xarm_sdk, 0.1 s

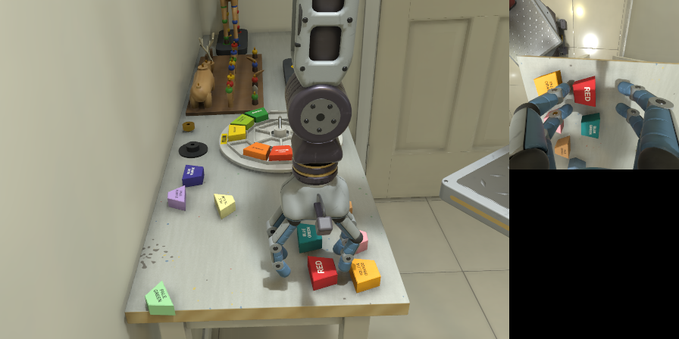R 432 325 43, 0 0 -100, 50 87 0, 70, tips 18 -43 147, 18 43 147, -18 42 146, -18 -43 146. Base. Camera 14 685 550, 71 -45 -54, -56 -83 -5
arm.set_servo_cartesian([431.8, 325.3, 43.3, 179.8, 0.0, 150.2])
arm.set_gripper_position(470)
arm.move_thumb(18.3, -42.8, 146.8)
arm.move_index(18.4, 42.9, 146.6)
arm.move_middle(-18.4, 42.3, 146.4)
arm.move_ring(-18.4, -42.9, 146.4)
base.move(0.0, 0.0, 0.0)

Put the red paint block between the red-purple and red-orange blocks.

arm.set_servo_cartesian([431.2, 324.6, 39.3, 179.8, 0.0, 150.2])
arm.set_gripper_position(474)
arm.move_thumb(18.3, -43.0, 146.9)
arm.move_index(18.4, 43.3, 146.6)
arm.move_middle(-18.4, 42.4, 146.3)
arm.move_ring(-18.4, -43.4, 146.4)
